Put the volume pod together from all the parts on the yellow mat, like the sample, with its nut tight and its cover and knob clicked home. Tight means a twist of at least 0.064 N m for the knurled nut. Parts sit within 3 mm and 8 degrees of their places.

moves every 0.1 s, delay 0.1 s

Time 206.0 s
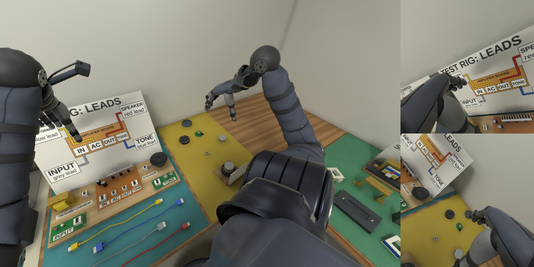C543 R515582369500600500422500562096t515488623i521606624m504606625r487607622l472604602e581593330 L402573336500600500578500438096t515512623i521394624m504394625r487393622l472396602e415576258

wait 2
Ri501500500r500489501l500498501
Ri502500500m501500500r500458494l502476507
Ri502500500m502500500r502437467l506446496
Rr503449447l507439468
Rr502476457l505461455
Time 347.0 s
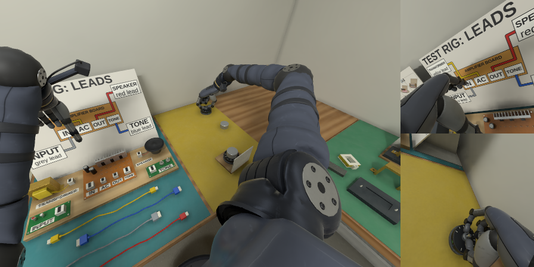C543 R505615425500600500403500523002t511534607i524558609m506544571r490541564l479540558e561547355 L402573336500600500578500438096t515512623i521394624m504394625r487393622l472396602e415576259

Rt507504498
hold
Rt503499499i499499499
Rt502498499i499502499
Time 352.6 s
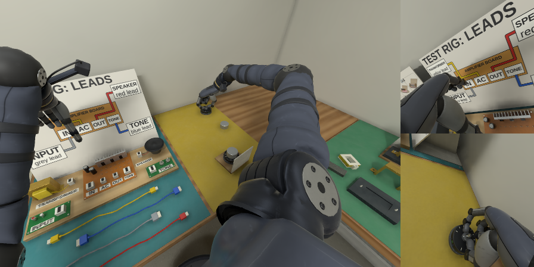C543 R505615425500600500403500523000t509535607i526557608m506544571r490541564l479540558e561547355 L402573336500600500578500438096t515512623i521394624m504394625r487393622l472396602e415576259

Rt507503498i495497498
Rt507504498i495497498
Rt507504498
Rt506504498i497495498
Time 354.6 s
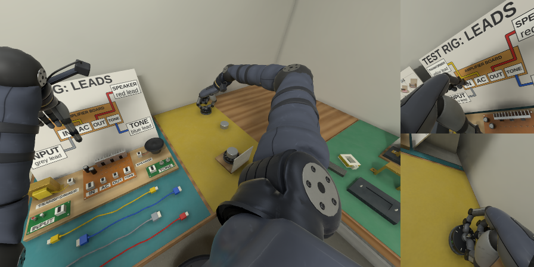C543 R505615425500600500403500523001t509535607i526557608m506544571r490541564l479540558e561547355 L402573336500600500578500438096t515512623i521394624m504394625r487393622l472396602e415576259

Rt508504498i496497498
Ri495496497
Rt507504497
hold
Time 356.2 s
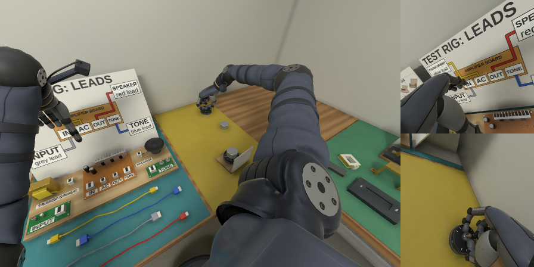C543 R505616425500600500403500523000t507536606i527556608m506544571r490541564l479540558e561547355 L402573336500600500578500438096t515512623i521394624m504394625r487393622l472396602e415576259

Rt505503499i496497498
Rt506503498
Rt507503498i495497498
Rt508503498i496497498
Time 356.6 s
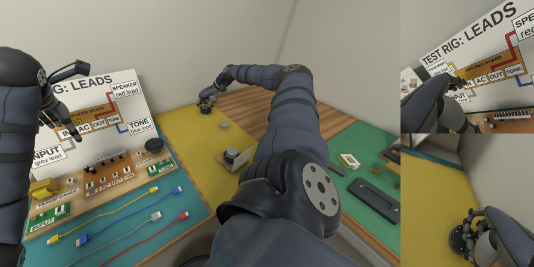C543 R505615425500600500403500523001t509535607i525558608m506544571r490541564l479540558e561547355 L402573336500600500578500438096t515512623i521394624m504394625r487393622l472396602e415576259

Rt508504498i495496498
Rt507504498
Rt506504498i497495497
Rt504499499i499500499
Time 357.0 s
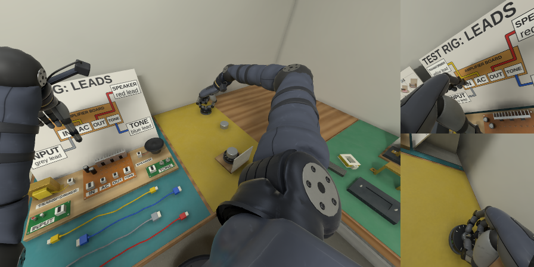C543 R505615426500600500403500523004t516533607i519560609m506544571r490541564l479540558e561547355 L402573336500600500578500438096t515512623i521394624m504394625r487393622l472396602e415576259

Rt503498499i499503499
Rt502497499i500504499
Rt499498500i501503500
Rt494499500i506501500
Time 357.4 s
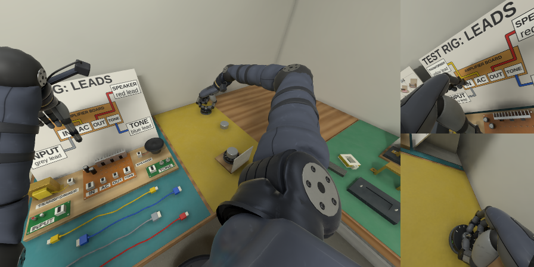C543 R505616425500600499403500523008t519531606i518563608m506544571r490541564l479540558e561547355 L402573336500600500578500438096t515512623i521394624m504394625r487393622l472396602e415576258

Rt489501500i509498500
Rt488502501i510496500
Rt493504500i506495499
Rt499505500i500494499
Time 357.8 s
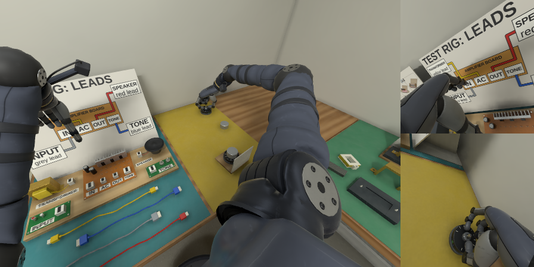C543 R505616425500600499403500523006t507532606i528561608m506544571r490541564l479540558e561547355 L402573336500600500578500438096t515512623i521394624m504394625r487393622l472396602e415576259

Rt504507499i496493499
Rt505507498i496493498
Rt505504499i497496499
hold
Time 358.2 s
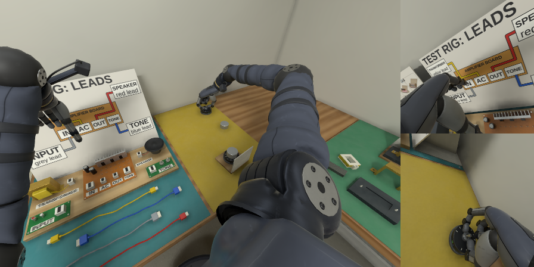C543 R505616425500600500403500523000t508536607i527557608m506544571r490541564l479540558e561547355 L402573336500600500578500438096t515512623i521394624m504394625r487393622l472396602e415576259

Rt506503498i496497498
Rt506503498i495497498
Rt507503498i495497497
Rt507504498i495496497
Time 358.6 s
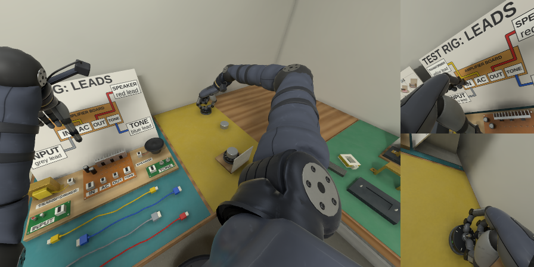C543 R505615425500600500403500523001t511534607i525558609m506544571r490541564l479540558e561547355 L402573336500600500578500438096t515512623i521394624m504394625r487393622l472396602e415576259

Rt507504498
Rt507504497i498495497
hold
Rt502499499i499501499
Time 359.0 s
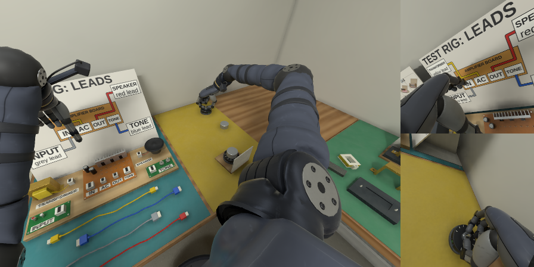C543 R505615426500600500403500523004t517533607i519561609m506544571r490541564l479540558e561547355 L402573336500600500578500438096t515512623i521394624m504394625r487393622l472396602e415576259

Rt501497499i499504499
Rt500497500
Rt496498500i504503500
Rt491500500i508499500
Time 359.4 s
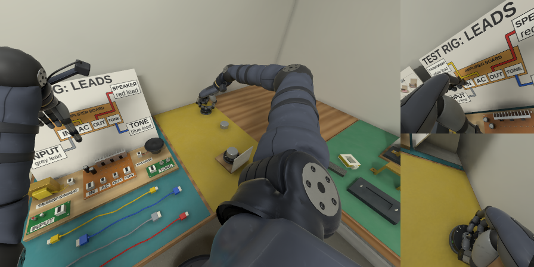C543 R505616425500600499403500523009t518530606i518564608m506544571r490541564l479540558e561547355 L402573336500600500578500438096t515512623i521394624m504394625r487393622l472396602e415576259

Rt488502500i511496500
Rt491503500i507495500
Rt497505500i503495499
Rt503506500i498494499
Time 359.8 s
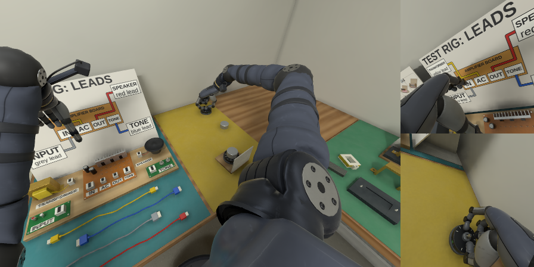C543 R505616425500600499403500523006t507532606i529561608m506544571r490541564l479540558e561547355 L402573336500600500578500438096t515512623i521394624m504394625r487393622l472396602e415576258

Rt505507499i496493498
Rt505505499i496495499
hold
Rt505503498i496496498
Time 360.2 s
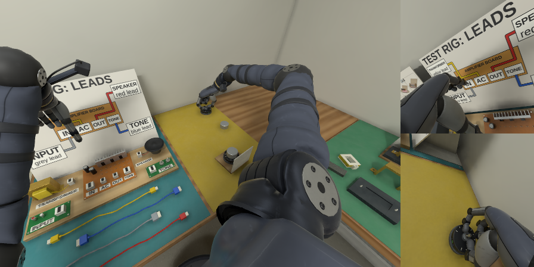C543 R505615425500600500403500523000t508536607i527557608m506544571r490541564l479540558e561547355 L402573336500600500578500438096t515512623i521394624m504394625r487393622l472396602e415576259

Rt506503498i496497498
Rt507503498i495497498
Rt508504498i495497497
Rt509504498i496496497
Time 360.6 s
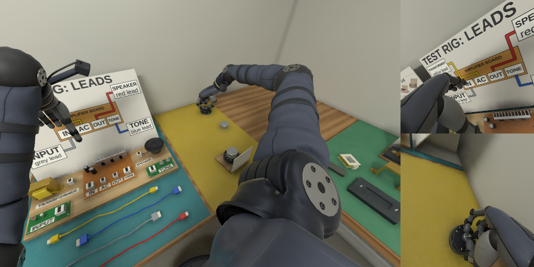C543 R505615425500600500403500522002t510534607i524559609m506544571r490541564l479540558e561547355 L402573336500600500578500438096t515512623i521394624m504394625r487393622l472396602e415576259

Rt508504498i497495497
hold
Rt502499500i498500499
Rt502498499i499503499
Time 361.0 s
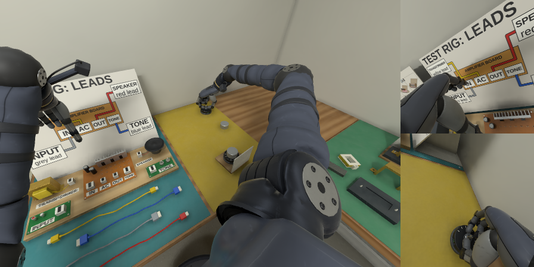C543 R505615425500600499403500522004t517533607i519560609m506544571r490541564l479540558e562547355 L402573336500600500578500438096t515512623i521394624m504394625r487393622l472396602e415576259

Rt501497499i499504499
Rt498497500i502504500
Rt493499500i507501500
Rt489501501i510497500
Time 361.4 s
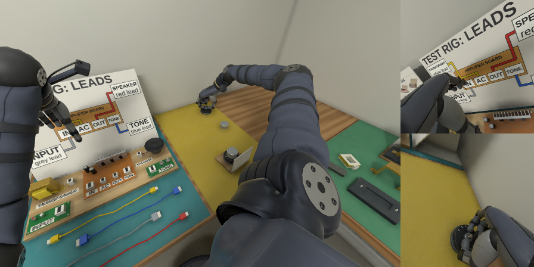C543 R505616425500600500403500523008t518531606i518564608m506544571r490541564l479540558e561547355 L402573336500600500578500438096t515512623i521394624m504394625r487393622l472396602e415576258

Rt489503500i509496500
Rt494504500i504495500
Rt500506499i499494499
Rt504507499i496493498
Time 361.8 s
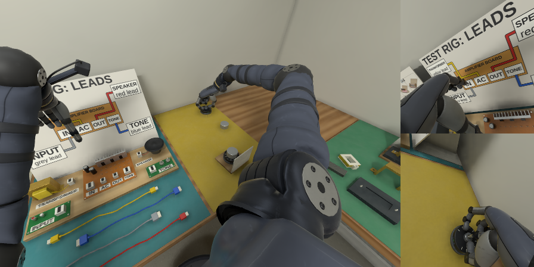C543 R505616425500600500403500523004t506533606i529560608m506544571r490541564l479540558e561547355 L402573336500600500578500438096t515512623i521394624m504394625r487393622l472396602e415576258

Rt505506499i496494498
Rt505504499
Rt505503499
Rt506503498i497497498
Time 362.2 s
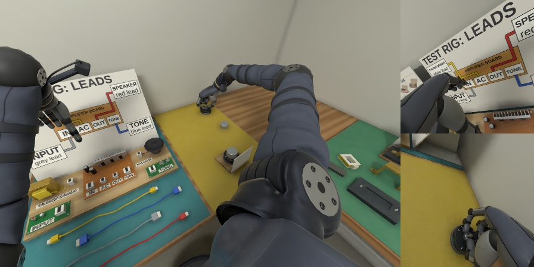C543 R505615425500600500403500523000t508536606i526557608m506544571r490541564l479540558e561547355 L402573336500600500578500438096t515512623i521394624m504394625r487393622l472396602e415576259

Rt507502498i496498498
Rt507502499i495498498
Rt506503499i495497498
Rt505503498i496497498
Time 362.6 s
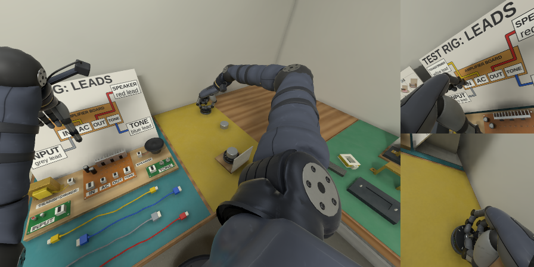C543 R505615425500600499403500522001t514535606i522558608m506544571r490541564l479540558e561547355 L402573336500600500578500438096t515512623i521394624m504394625r487393622l472396602e415576259

Rt505503498
Rt502498500i498502500
Rt501496501i499505501
Rt500494501i499507501
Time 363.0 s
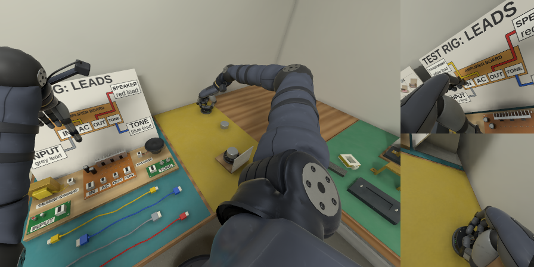C543 R505616425500600500403500523001t519535605i518558608m506544571r490541564l479540558e561547355 L402573336500600500578500438096t515512623i521394624m504394625r487393622l472396602e415576259

Rt499496500i501505500
Rt495498500i505502500
Rt490501500i509499500
Rt488502501i510496500
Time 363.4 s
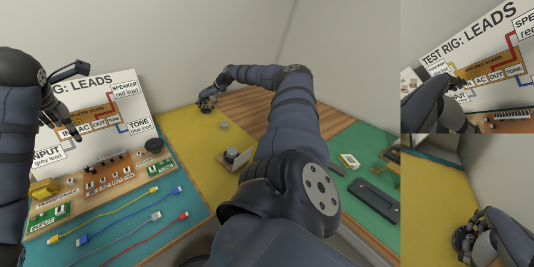C543 R505616425500600500403500523009t516530606i521564608m506544571r490541564l479540558e561547355 L402573336500600500578500438096t515512623i521394624m504394625r487393622l472396602e415576258

Rt492503500i506495499
Rt498505500i501494499
Rt503507499i497493499
Rt505508498i496493498
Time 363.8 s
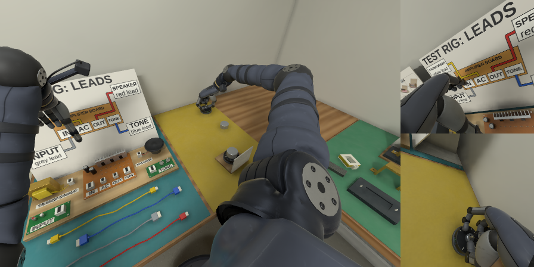C543 R505616425500600500403500523002t507534607i528558608m506544571r490541564l479540558e561547355 L402573336500600500578500438096t515512623i521394624m504394625r487393622l472396602e415576258

Rt505505499i497496499
Ri498499499
Rt504502499i498501500
Rt505501499i498501500
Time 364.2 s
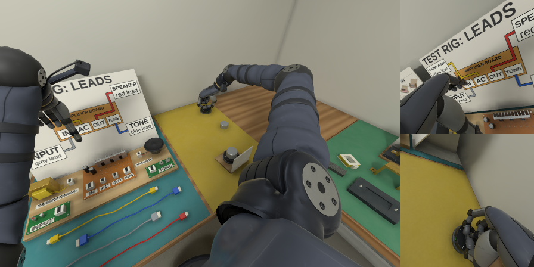C543 R505616426500600500403500523000t511537606i525553606m506544571r490541564l479540558e561547355 L402573336500600500578500438096t515512623i521394624m504394625r487393622l472396602e415576259

Rt505501498i497501500
Rt505501498i497501500
Rt505502498i497501500
Rt504502499i497501500
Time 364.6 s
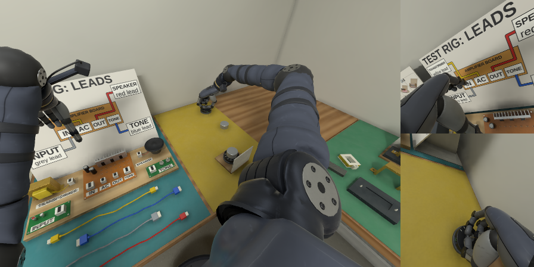C543 R505616425500600500403500523000t516536605i521554606m506544571r490541564l479540558e562547355 L402573336500600500578500438096t515512623i521394624m504394625r487393622l472396602e415576259

hold
Rt500494502i498507502
Rt500493501i498510502
Rt500493501i499509502
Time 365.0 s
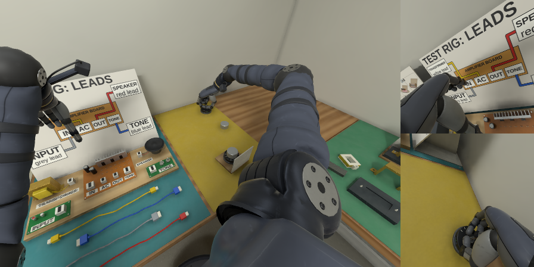C543 R505616425500600500403500523001t519535605i519557606m506544571r490541564l479540558e561547355 L402573336500600500578500438096t515512623i521394624m504394625r487393622l472396602e415576259

Rt497497500i503505501
Rt492499501i508500501
Rt488501500i510497500
Rt489502500i508496500
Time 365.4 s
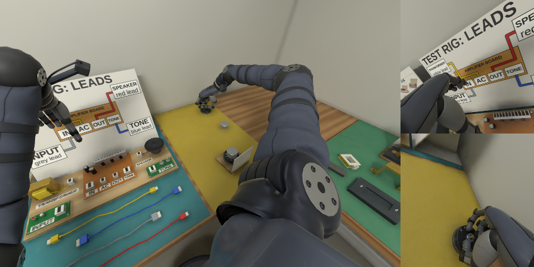C543 R505616425500600500403500523007t512531606i525563608m506544571r490541564l479540558e561547355 L402573336500600500578500438096t515512623i521394624m504394625r487393622l472396602e415576259

Rt495504500i503495499
Rt501506500i499494499
Rt505507499i496493498
Rt505505499
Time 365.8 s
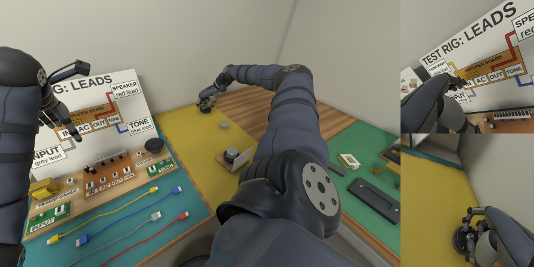C543 R505616425500600500403500523001t507535606i528557607m506544571r490541564l479540558e561547355 L402573336500600500578500438096t515512623i521394624m504394625r487393622l472396602e415576258

Rt504504499i497497499
Rt504502499
Rt504501499i498500500
Rt505501499i498501500
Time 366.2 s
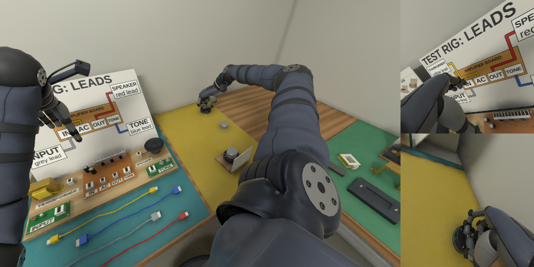C543 R505616425500600500403500523000t512537606i524553606m506544571r490541564l479540558e561547355 L402573336500600500578500438096t515512623i521394624m504394625r487393622l472396602e415576258

Rt505501499i497502500
Rt505501499i497502500
Rt504501499i497501500
Rt503501499
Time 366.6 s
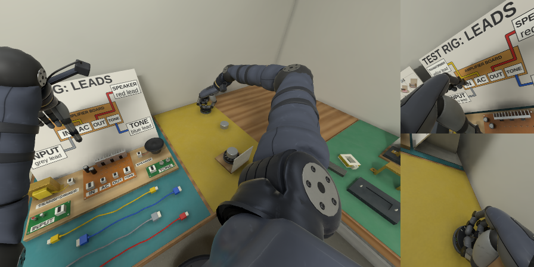C543 R505616425500600500403500523000t517537605i521555606m506544571r490541564l479540558e561547355 L402573336500600500578500438096t515512623i521394624m504394625r487393622l472396602e415576259

Rt501495501i498505502
Rt500494501i498508502
Rt500493501i498510502
Rt498496501i501507502
